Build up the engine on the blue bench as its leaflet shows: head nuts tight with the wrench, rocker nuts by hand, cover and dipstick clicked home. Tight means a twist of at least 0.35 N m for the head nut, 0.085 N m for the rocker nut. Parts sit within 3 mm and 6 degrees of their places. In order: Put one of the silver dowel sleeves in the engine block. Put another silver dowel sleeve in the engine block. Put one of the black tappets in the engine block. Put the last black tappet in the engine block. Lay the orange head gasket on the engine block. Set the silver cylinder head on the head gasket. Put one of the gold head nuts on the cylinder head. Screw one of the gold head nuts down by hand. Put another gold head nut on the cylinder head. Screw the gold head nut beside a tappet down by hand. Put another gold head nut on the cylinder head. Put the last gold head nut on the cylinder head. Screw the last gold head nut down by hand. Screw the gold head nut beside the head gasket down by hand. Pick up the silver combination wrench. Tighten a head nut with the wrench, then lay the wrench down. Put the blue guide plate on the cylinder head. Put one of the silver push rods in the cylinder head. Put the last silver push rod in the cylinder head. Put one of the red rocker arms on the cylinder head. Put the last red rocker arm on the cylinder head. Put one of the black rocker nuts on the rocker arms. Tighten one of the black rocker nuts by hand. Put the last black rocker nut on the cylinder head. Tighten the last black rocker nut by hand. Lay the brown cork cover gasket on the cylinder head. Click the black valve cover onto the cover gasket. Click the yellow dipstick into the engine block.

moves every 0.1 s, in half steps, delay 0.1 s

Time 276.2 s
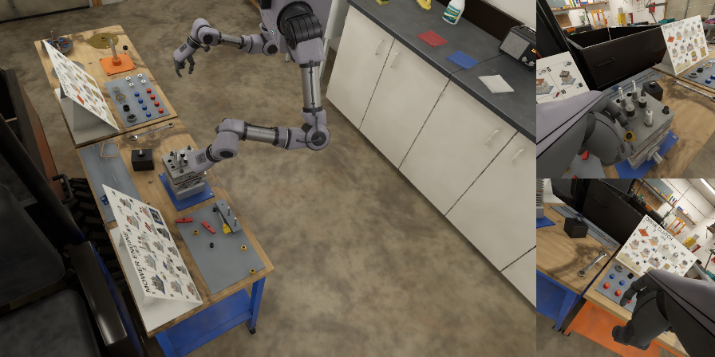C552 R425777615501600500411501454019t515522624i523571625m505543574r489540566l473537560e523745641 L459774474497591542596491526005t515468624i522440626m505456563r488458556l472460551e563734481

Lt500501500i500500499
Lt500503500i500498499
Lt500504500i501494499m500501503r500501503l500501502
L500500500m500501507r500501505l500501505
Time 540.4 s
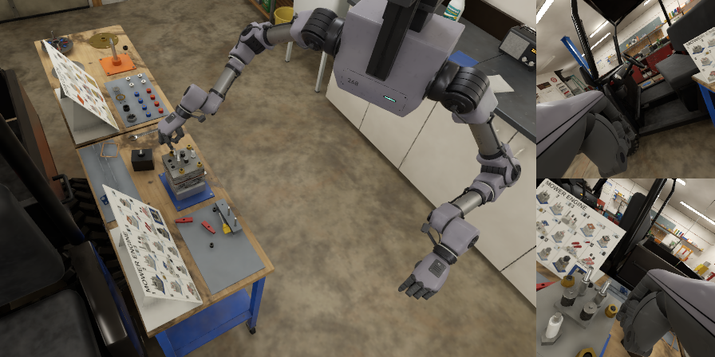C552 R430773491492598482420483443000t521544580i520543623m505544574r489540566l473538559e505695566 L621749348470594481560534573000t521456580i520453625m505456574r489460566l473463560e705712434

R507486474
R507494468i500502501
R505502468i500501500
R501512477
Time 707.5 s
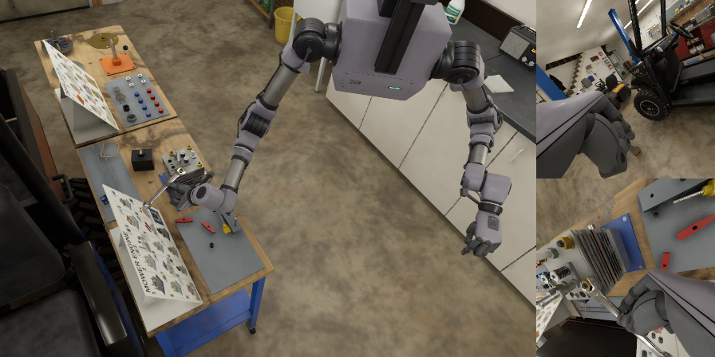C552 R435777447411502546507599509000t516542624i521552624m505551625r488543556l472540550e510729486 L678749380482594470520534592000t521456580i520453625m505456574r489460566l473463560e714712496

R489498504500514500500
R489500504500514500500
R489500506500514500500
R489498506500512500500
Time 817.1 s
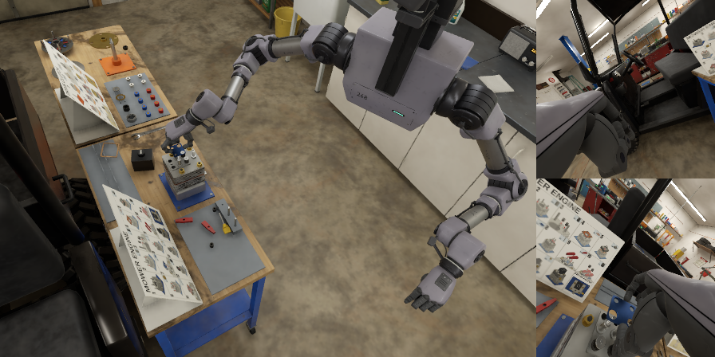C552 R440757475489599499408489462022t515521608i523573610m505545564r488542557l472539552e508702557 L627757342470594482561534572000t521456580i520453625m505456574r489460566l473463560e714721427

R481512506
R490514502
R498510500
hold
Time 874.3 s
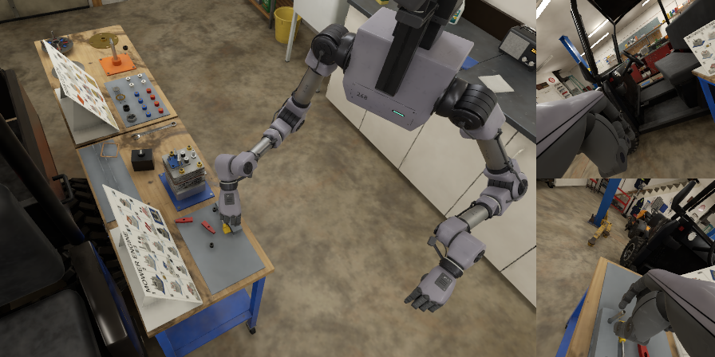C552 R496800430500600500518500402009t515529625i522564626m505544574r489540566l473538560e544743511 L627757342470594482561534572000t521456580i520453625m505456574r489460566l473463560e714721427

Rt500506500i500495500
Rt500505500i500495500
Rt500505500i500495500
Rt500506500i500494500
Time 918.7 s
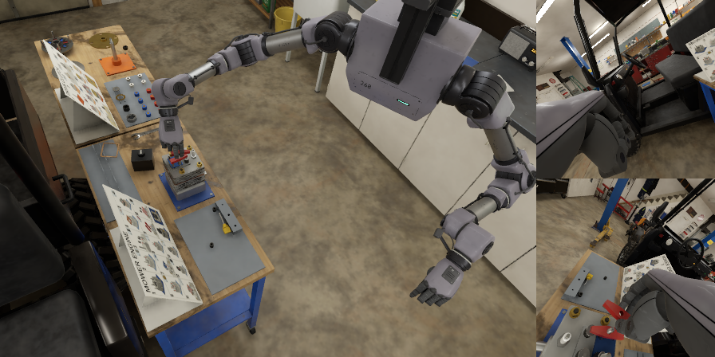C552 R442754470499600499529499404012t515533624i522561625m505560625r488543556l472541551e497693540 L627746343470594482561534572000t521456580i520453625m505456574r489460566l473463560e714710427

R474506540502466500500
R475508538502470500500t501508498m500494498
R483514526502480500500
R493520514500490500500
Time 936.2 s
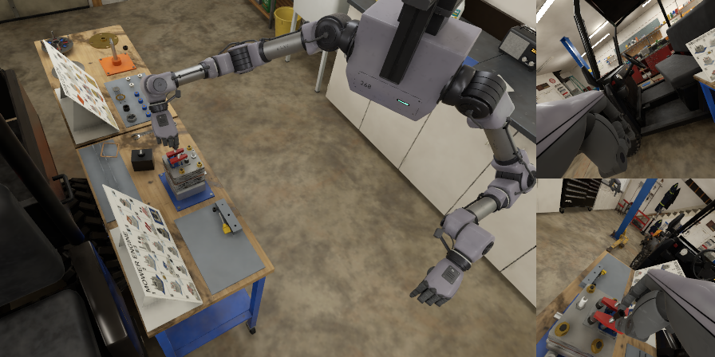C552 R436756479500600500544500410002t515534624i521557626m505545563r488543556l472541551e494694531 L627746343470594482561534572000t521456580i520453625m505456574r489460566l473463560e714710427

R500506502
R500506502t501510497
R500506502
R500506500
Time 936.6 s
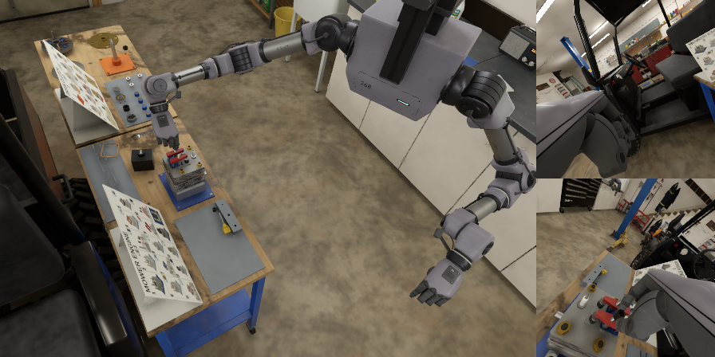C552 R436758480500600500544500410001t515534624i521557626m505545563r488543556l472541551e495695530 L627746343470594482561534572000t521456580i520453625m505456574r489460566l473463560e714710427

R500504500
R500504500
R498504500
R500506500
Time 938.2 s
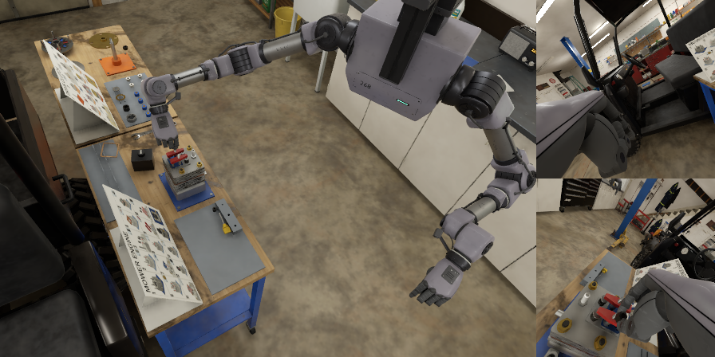C552 R435759480500600500544500410000t512534624i521552624m505545563r488543556l472541551e495696529 L627747343470594482561534572000t521456580i520453625m505456574r489460566l473463560e714710427

R510504498
R506502499t503505498i500499499m500500502r500499502l500499502
Rt503496500i501508500m500499506r500499505l501497505
Rt502490501i501513501m500497509r500496508l500499506
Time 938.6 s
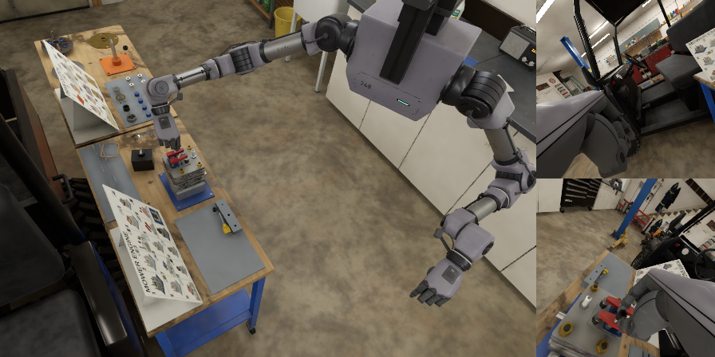C552 R437760480500600500544500410000t513537623i521554625m505545564r488542557l472540552e495696531 L627746343470594482561534572000t521456580i520453625m505456574r489460566l473463560e714710427

R500500500t501489501i501512501m500499508r500498507l501498506
Rt500493501m500500506r500499505l500499504
Rr500501503
Rl500500501
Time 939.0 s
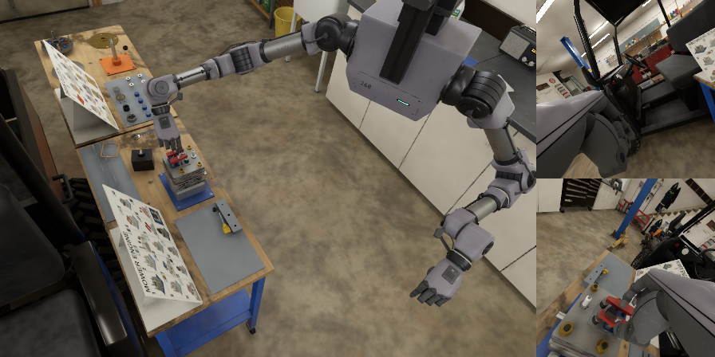C552 R437760480500600500544500410013t515526624i522567625m505543573r489540565l473537559e495695531 L627746343470594482561534572000t521456580i520453625m505456574r489460566l473463560e714710427

Rr500500501
hold
R498500498
hold
R498500498
R498500500
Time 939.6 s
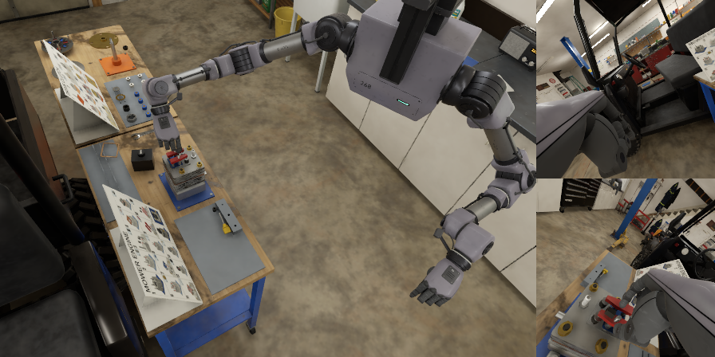C552 R437760480500600500544500410014t515526625i522567626m505543574r489540566l473537559e495696531 L627746343470594482561534572000t521456580i520453625m505456574r489460566l473463560e714710427

hold
hold
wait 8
R502500502500504500500t500503500i500499500
R504500501500508498500t501507499i500495499m500500499r500500498l500500499
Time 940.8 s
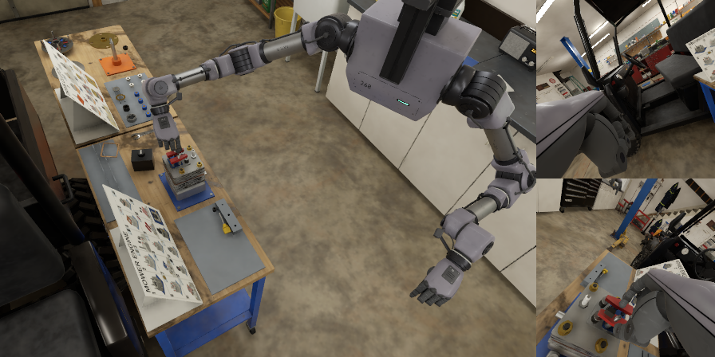C552 R436760480500600500544500410014t515526625i522567626m505543574r489540566l473537559e495696530 L627746343470594482561534572000t521456580i520453625m505456574r489460566l473463560e714710427

R505500505498514498500t500501500i500499500m500501500r500500499l500500501
R507500505498520498500i500499500r500500501l500500501
R509500506498524498500m500500501r500500501l500500501
R509500506498522498500
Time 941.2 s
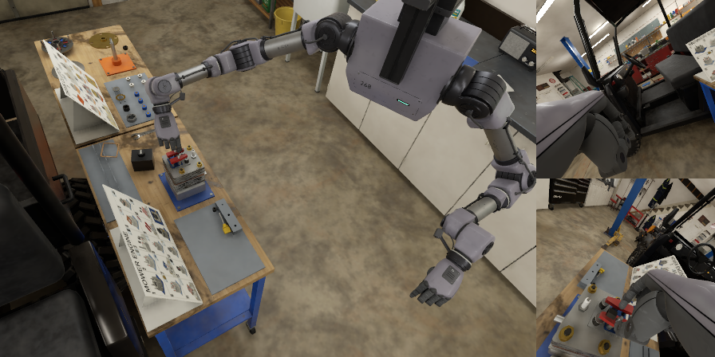C552 R438760480501600499535499406010t515529624i522565625m505544574r489540565l473537560e496694536 L627746343470594482561534572000t521456580i520453625m505456574r489460566l473463560e714710427

R509500506496522499500
R509502506496520499500
R509506506498514498500
R509510502
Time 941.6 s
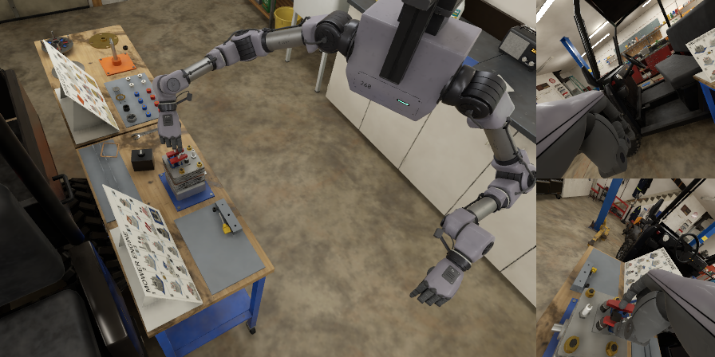C552 R440760482502600497520497402011t515528625i522565625m505543575r489540566l473537560e498689545 L627746343470594482561534572000t521456580i520453625m505456574r489460566l473463560e714710427

R504512501
R502512500
R500510500
R500506500
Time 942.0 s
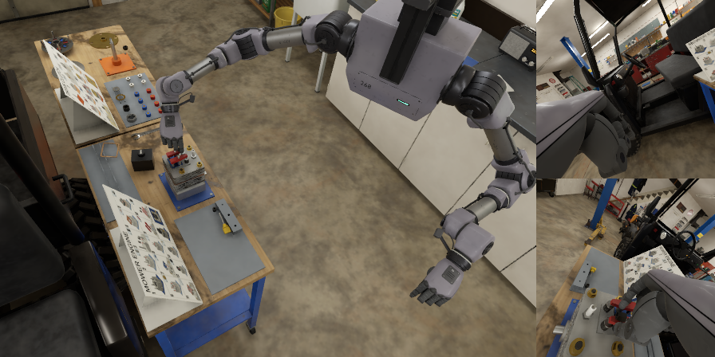C552 R441762482502600497518496402011t515528625i522565625m505543575r489540566l473537560e498690546 L627746343470594482561534572000t521456580i520453625m505456574r489460566l473463560e714710427

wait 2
Rt500503499i500499500
Rt500506499i499496500
Rt500506500
Ri499496500
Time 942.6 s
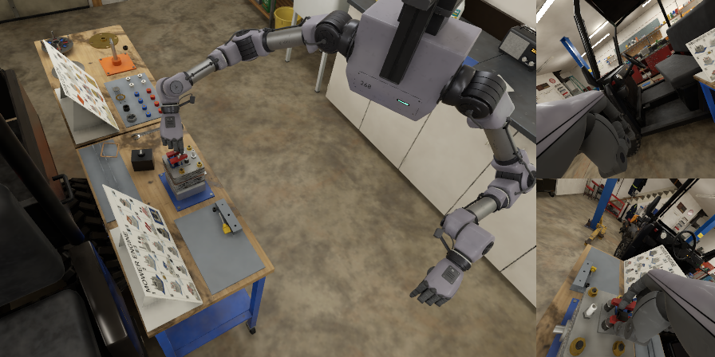C552 R441763482502600497518497402008t515530624i522563625m505543575r489540566l473537560e499690545 L627746343470594482561534572000t521456580i520453625m505456574r489460566l473463560e714710427

Rt500499500i500499500
Rt501503498i500495498m500500498r500500499l500500498
Rt501505498i500494498m500500497r500500497l500500497
Rt501507498i500494498m500500497
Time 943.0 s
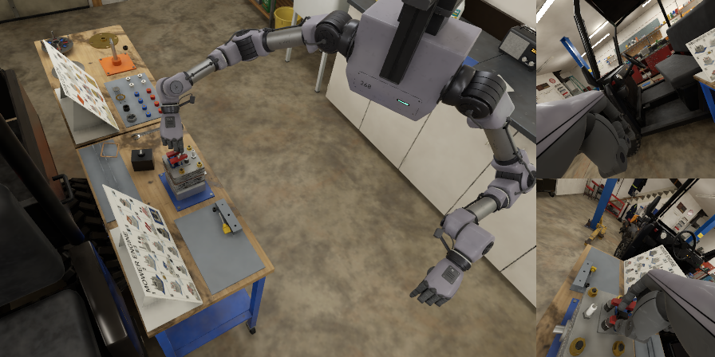C552 R441763482502600497518497402004t515532624i522560625m505543574r489540566l473537560e499690545 L627746343470594482561534572000t521456580i520453625m505456574r489460566l473463560e714710427

Rm500500497r500500497l500500497
Rm500500497r500500497
Rt501505499m500500497l500500498
Rm500500497r500500497l500500498
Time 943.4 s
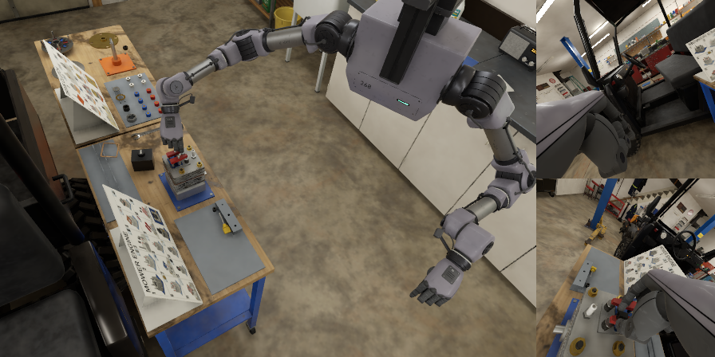C552 R441763482502600497518497402003t515534624i522559625m505544570r489540562l473537556e499690545 L627746343470594482561534572000t521456580i520453625m505456574r489460566l473463560e714710427

hold
Rm500500497r500501498l500501498
R500498500
R500496500
R500492502m500501498r500501499l500501499
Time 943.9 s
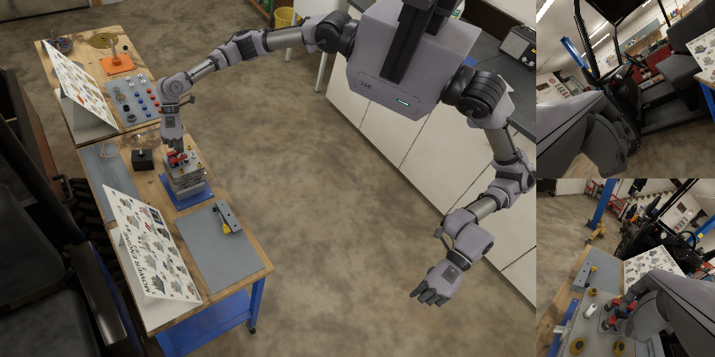C552 R441763482502600497518496402002t515534624i522559625m505544566r488541559l473538553e499690545 L627746343470594482561534572000t521456580i520453625m505456574r489460566l473463560e714710427

R500490502m500501499
R500486502r500501499l500501499
R502484498t500503499
R500482498i500498500
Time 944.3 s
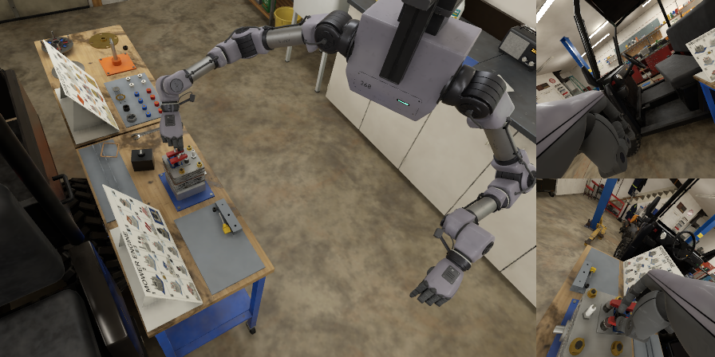C552 R441761482502600497518497402000t515537623i521555624m505545564r488542558l472539552e498688547 L627746343470594482561534572000t521456580i520453625m505456574r489460566l473463560e714710427

R500482500t500501500
R500484500t500495502i501505502m500499510r500498509l501498508
R500488500t500496501i500504501r500498508
R500492500t500502500i500498500m500500506r500499505l500499505
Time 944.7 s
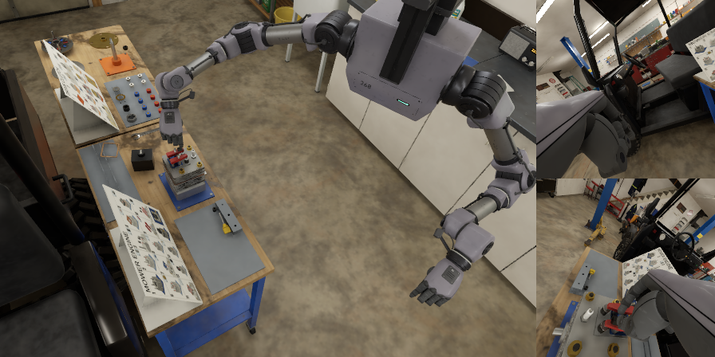C552 R441757482502600497518497402000t515538623i521555624m505544566r488541559l473539553e497684548 L627746343470594482561534572000t521456580i520453625m505456574r489460566l473463560e714710427

R500494500t500500501i500500501m500500502r500500502l500500502
Rt500504499i500496499m500500499r500500499l500500499
Rt499497501i500503501m500500501r500500501l500500501
Rt500497501
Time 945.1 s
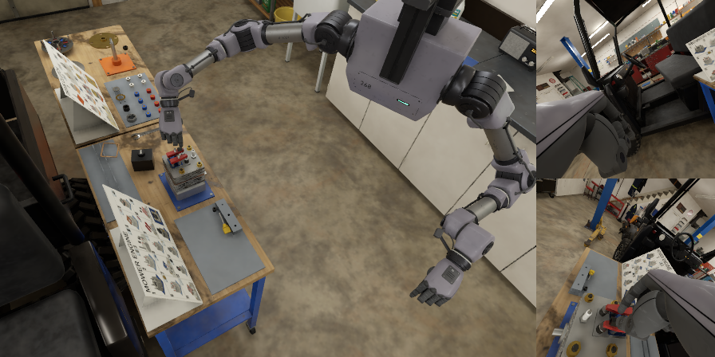C552 R441756482502600497518497402000t515537624i521556625m505543573r489540565l473537559e497683549 L627746343470594482561534572000t521456580i520453625m505456574r489460566l473463560e714710427

hold
Rt500497500i500502500
R500502498505500503500t500495500i501505500
R502504498511500506500i501505500
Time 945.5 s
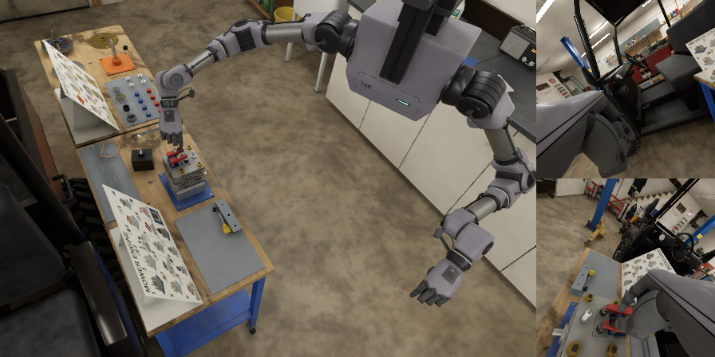C552 R441756482502600497518497402001t515534625i521558626m505544574r489540566l473538560e497683549 L627746343470594482561534572000t521456580i520453625m505456574r489460566l473463560e714710427

R503506495516500509500t500496500
R503506495521500510500
R503508493523500511500
R503508493525500511500
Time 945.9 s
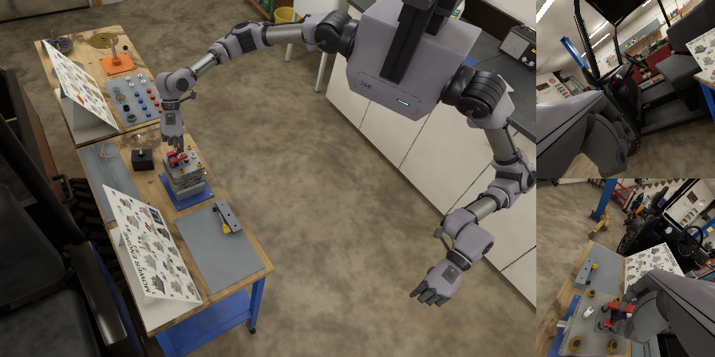C552 R441757482497600508518508402009t515529624i522563626m505544574r489540566l473538560e498685548 L627746343470594482561534572000t521456580i520453625m505456574r489460566l473463560e714710427

R503508493525500511500
R503508493523500511500
R501510496516500509500
R502512498511500506500
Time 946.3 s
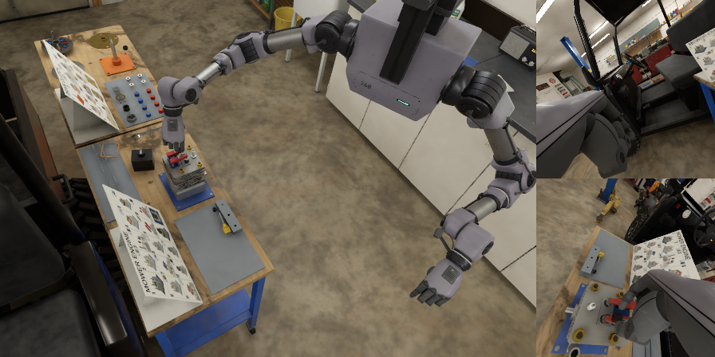C552 R441758481489596524516526405009t515529624i522563626m505544574r489540566l473538560e500693544 L627746343470594482561534572000t521456580i520453625m505456574r489460566l473463560e714710427

R500514502507500503500
R498516502
R499514504
R498510502
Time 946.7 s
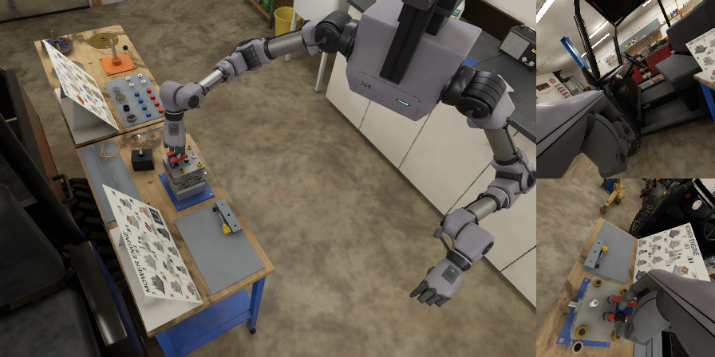C552 R441761481487595529516531406009t515529624i522563626m505544574r489540566l473538560e502698541 L627746343470594482561534572000t521456580i520453625m505456574r489460566l473463560e714710427

R498508502
R500506500
hold
hold
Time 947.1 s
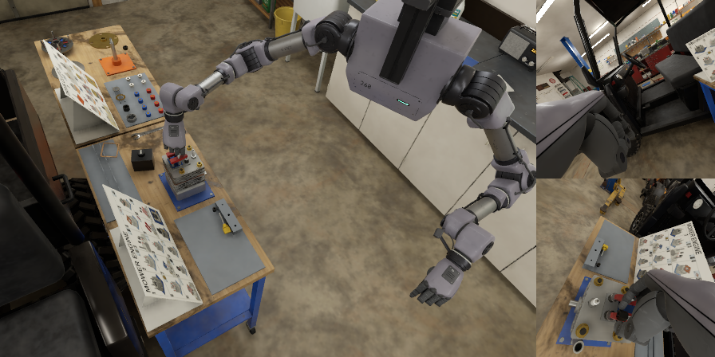C552 R441763482487595529516531406009t515529624i522563626m505544574r489540566l473538560e502699541 L627746343470594482561534572000t521456580i520453625m505456574r489460566l473463560e714710427

hold
hold
R498502500
R496504501t500502500i500498500
Rt500501500i500499500
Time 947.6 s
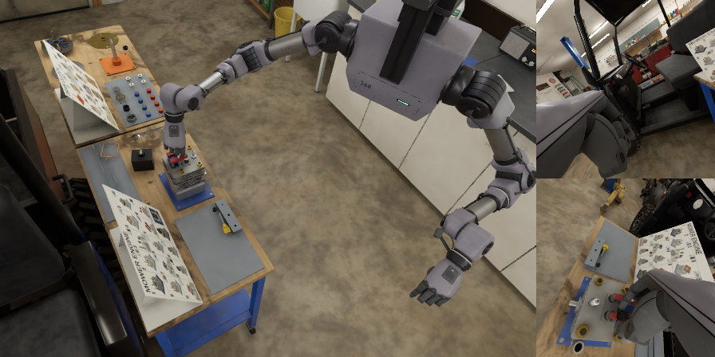C552 R441763482487595529516531406009t515529624i522563626m505544574r489540566l473538560e502699541 L627746343470594482561534572000t521456580i520453625m505456574r489460566l473463560e714710427

Rt501506499i500495499m500500499r500500499l500500499
R500500502t501508498i500493498m500500497r500500497l500500497
Rt500501500i500499500m500500501r500500501l500500499
Rm500500501r500500501l500500501
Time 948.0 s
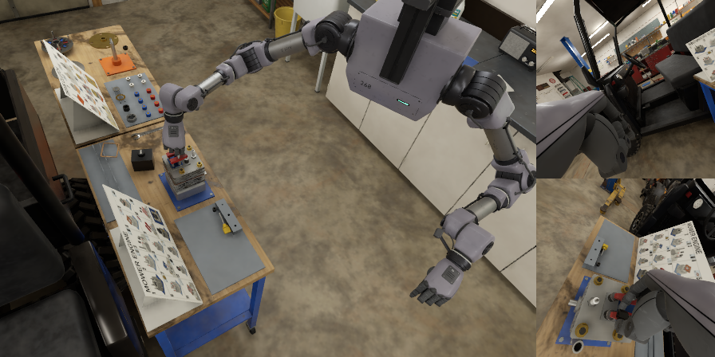C552 R441763482487595529516531406003t515533624i522559625m505544573r489540565l473538559e502699540 L627746343470594482561534572000t521456580i520453625m505456574r489460566l473463560e714710427

Rt500503499i500496499m500499500r500500501l500500501
Rt500506498i499493498m500500497r500500497l500500498
hold
Rm500500497r500500497
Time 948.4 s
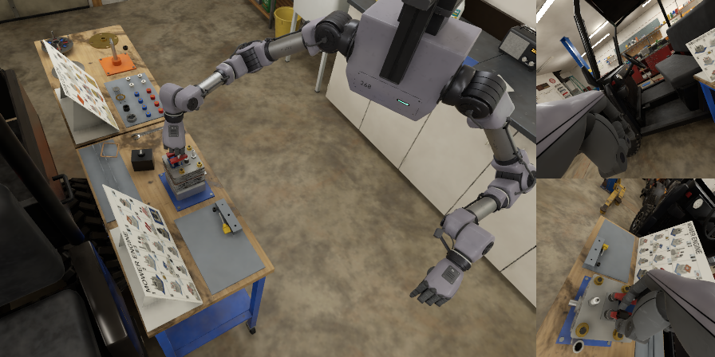C552 R441763482487595529516531406002t515534624i521559625m505543573r489540565l473538558e502699540 L627746343470594482561534572000t521456580i520453625m505456574r489460566l473463560e714710427

Rt502505499m500500497r500500497l500500498
Rm500500497l500500498
Rm500500497r500500497l500500498
Rt501506499m500500497r500501497l500500498
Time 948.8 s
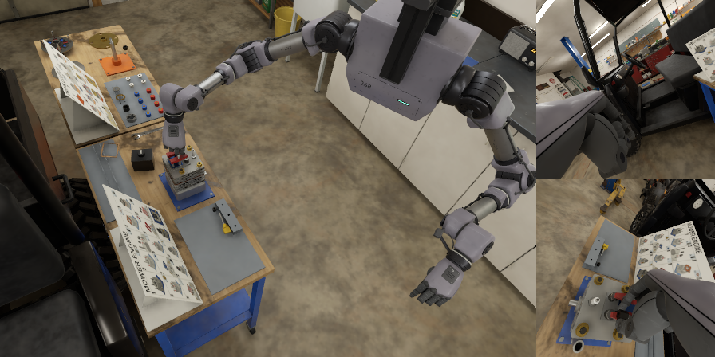C552 R441763482487595529516531406002t515534624i521558625m505544569r489540561l473538555e502699540 L627746343470594482561534572000t521456580i520453625m505456574r489460566l473463560e714710427

hold
hold
Rm500501498r500501499l500501499
hold
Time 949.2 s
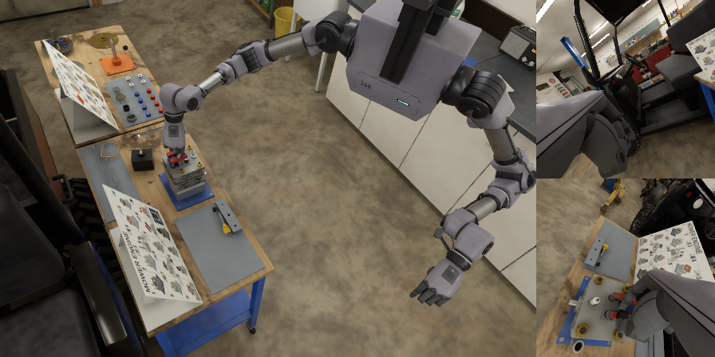C552 R441763482487595529516531406002t515534624i521558625m505544565r488542558l473538553e502699540 L627746343470594482561534572000t521456580i520453625m505456574r489460566l473463560e714710427

R500496500
R500492500
R500488500l500501499
R500486500
R498484500496500499500
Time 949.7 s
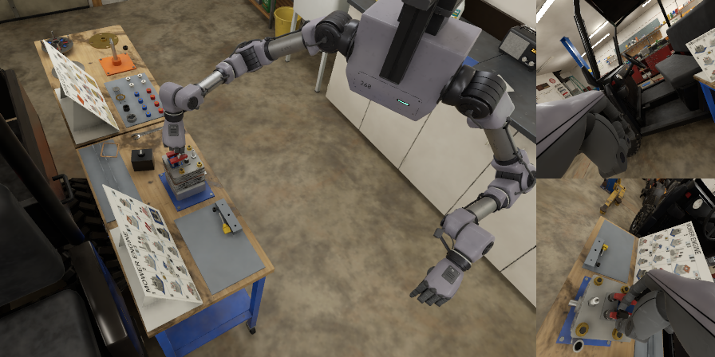C552 R441762482487595529516531406002t515534624i521558625m505545564r488542557l473539553e502698541 L627746343470594482561534572000t521456580i520453625m505456574r489460566l473463560e714710427

R496484501489498494500
R494486501484498491500
R492488502479498490500
R494488501477498489500
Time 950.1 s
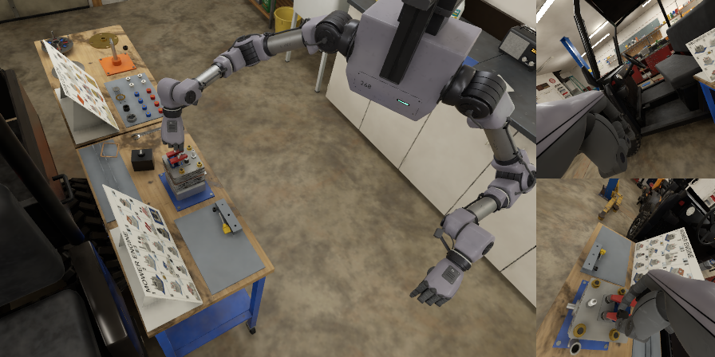C552 R440759482489597523517525405002t515534624i521558625m505545564r488542557l472539552e500694544 L627746343470594482561534572000t521456580i520453625m505456574r489460566l473463560e714710427

R494488501477498489500
R494490501479498490500
R494490501482498492500
R496492501486498493500
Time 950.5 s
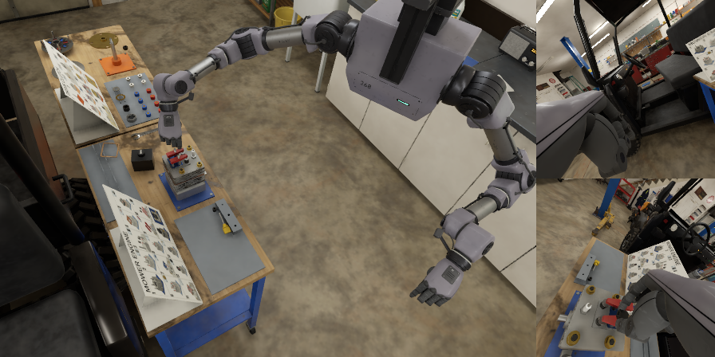C552 R439757481496600508520508402002t515534624i521558625m505545564r488542557l472539552e497688546 L627746343470594482561534572000t521456580i520453625m505456574r489460566l473463560e714710427

R496494501491498496500
hold
R500500500
hold
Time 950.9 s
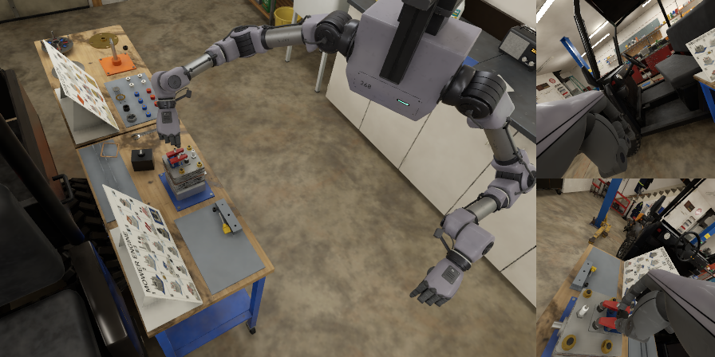C552 R439756481500600501521501402002t515534624i521558625m505545564r488542557l472539552e497687545 L627746343470594482561534572000t521456580i520453625m505456574r489460566l473463560e714710427

hold
R498500498
R493502497t501505499i500496499m500500501r500500501l500500501
R491502496t501504499
R489502494m500500502
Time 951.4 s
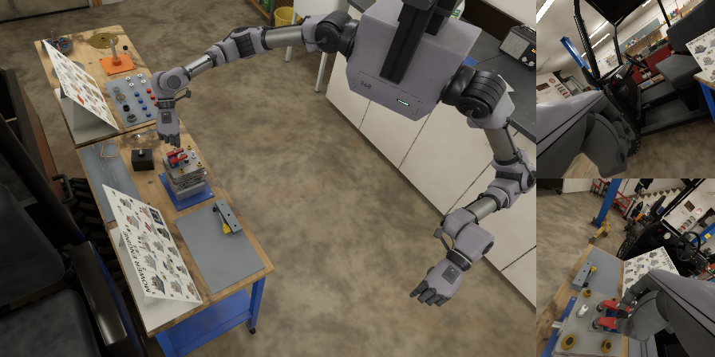C552 R438756481500600501522501402002t515534624i521558625m505545564r488542557l472539552e497688544 L627746343470594482561534572000t521456580i520453625m505456574r489460566l473463560e714710427

R487502495r500499501l500500501
R487504495i500496499
R491506496t501503499m500499501r500499501l500499501
R493510497r500500501
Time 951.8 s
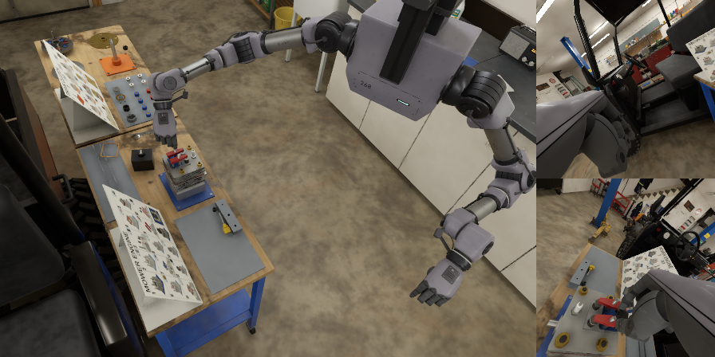C552 R435756480500600501522501402002t515534624i521559625m505545566r488541559l472539553e496691540 L627746343470594482561534572000t521456580i520453625m505456574r489460566l473463560e714710427

R496508499500500500500m500500501
R500508500i500497499m500500501r500500501l500500501
R500502500
hold
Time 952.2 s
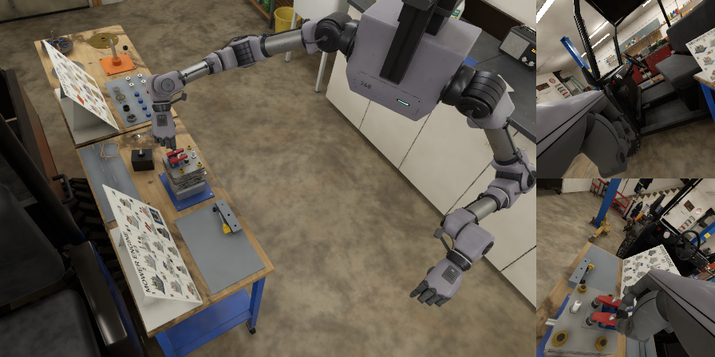C552 R435758480500600501522501402002t515534624i521559625m505544567r488541560l473539554e496693538 L627746343470594482561534572000t521456580i520453625m505456574r489460566l473463560e714710427

hold
hold
R500502498
hold
R502504498
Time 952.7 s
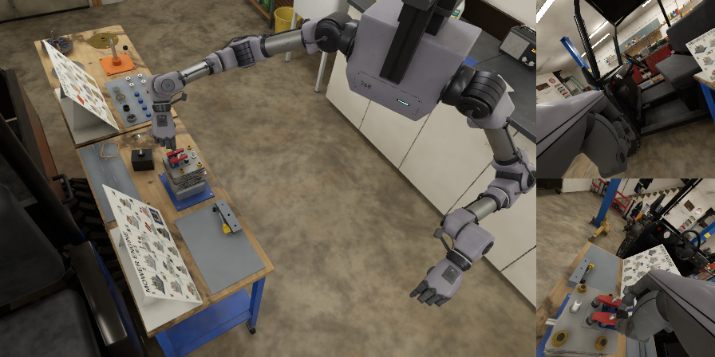C552 R435758479500600501522501402002t515534624i521559625m505544568r488541560l473539555e496693538 L627746343470594482561534572000t521456580i520453625m505456574r489460566l473463560e714710427

hold
R500504498
R498502498
R495502497
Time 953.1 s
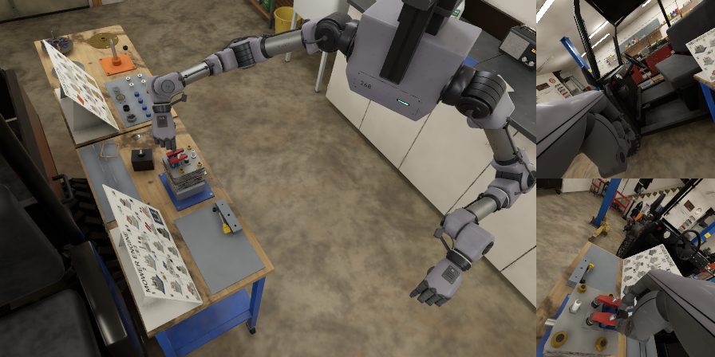C552 R435759479500600501522501402002t515534624i521559625m505544568r488541560l473539555e497693537 L627746343470594482561534572000t521456580i520453625m505456574r489460566l473463560e714710427

R496502499
R497504497
R498504498i500497499
R498504498
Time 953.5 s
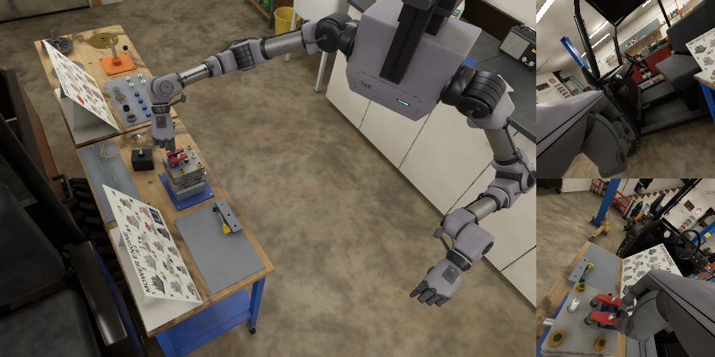C552 R434760479500600501521501402001t515535624i521558625m505544568r488541560l473539555e496694536 L627746343470594482561534572000t521456580i520453625m505456574r489460566l473463560e714710427

R498504500
R498504500
hold
R500504498
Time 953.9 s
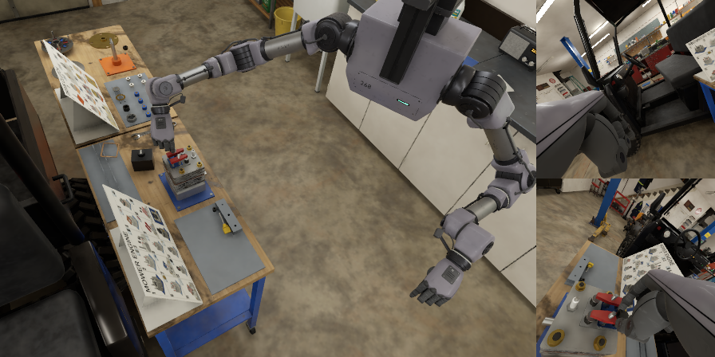C552 R433760479500600501521501402001t515535624i521558625m505544568r488541560l473539555e496695535 L627746343470594482561534572000t521456580i520453625m505456574r489460566l473463560e714710427

hold
R500502500
hold
R498500500
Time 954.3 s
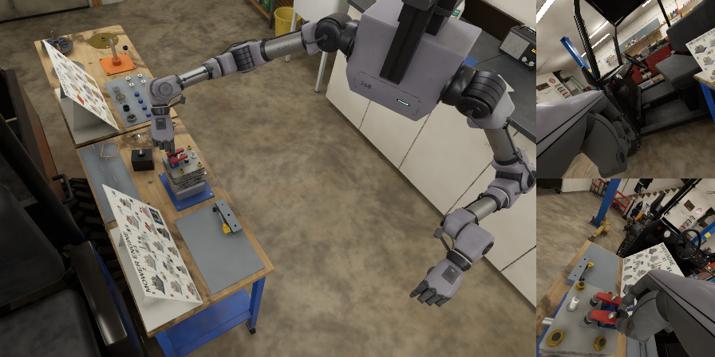C552 R433761478500600501522501402001t515535624i521558625m505544568r488541560l473539555e496695534 L627746343470594482561534572000t521456580i520453625m505456574r489460566l473463560e714710427

R497498497
R497492497
R498484498
R498480502
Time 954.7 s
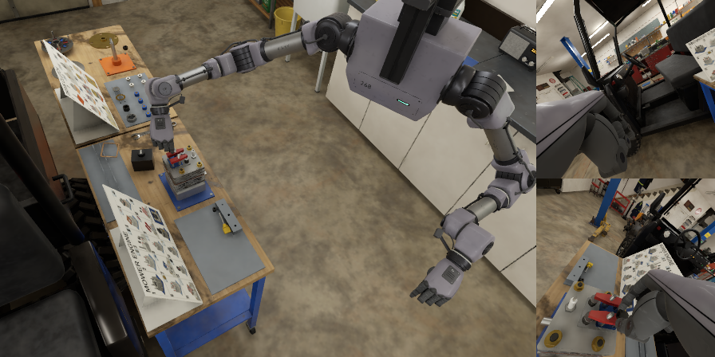C552 R433760478500600501522501402001t515535624i521558625m505544568r488541560l473539555e496695533 L627746343470594482561534572000t521456580i520453625m505456574r489460566l473463560e714710427

R500480502
R502482502
R505484503
hold
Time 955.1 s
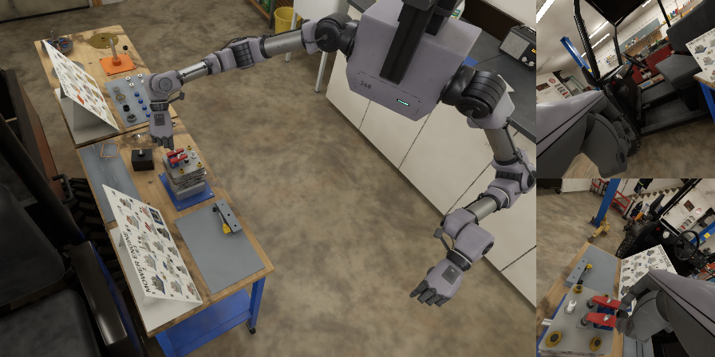C552 R433756478500600501521501402001t515535624i521558625m505544568r488541560l473539555e496693536 L627746343470594482561534572000t521456580i520453625m505456574r489460566l473463560e714710427

R502496502
hold
hold
R495498497498506498500
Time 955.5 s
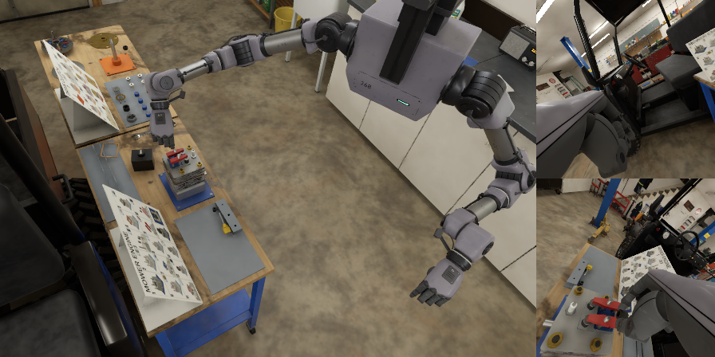C552 R434755479500600501521501402001t515535624i521558625m505544568r488541560l473539555e496692538 L627746343470594482561534572000t521456580i520453625m505456574r489460566l473463560e714710427

R490496492495514497500
R483494489495524497500
R481492486493532497500
R478490484493536495500
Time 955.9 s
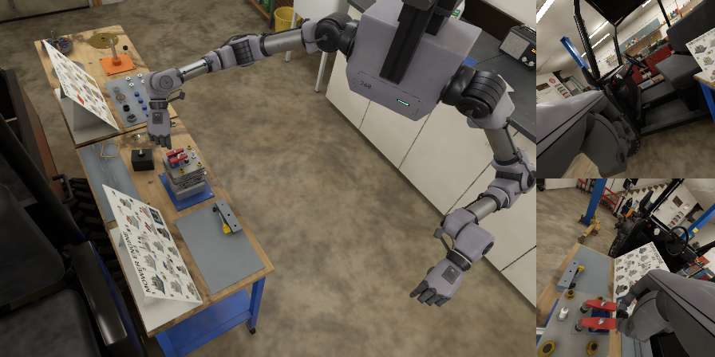C552 R431754477502600498509498400001t515535624i521558625m505544568r488541560l473539555e495691538 L627746343470594482561534572000t521456580i520453625m505456574r489460566l473463560e714710427

R478490484491534494500
R478490484489534494500
R479490486489534494500
R481492488488532492500
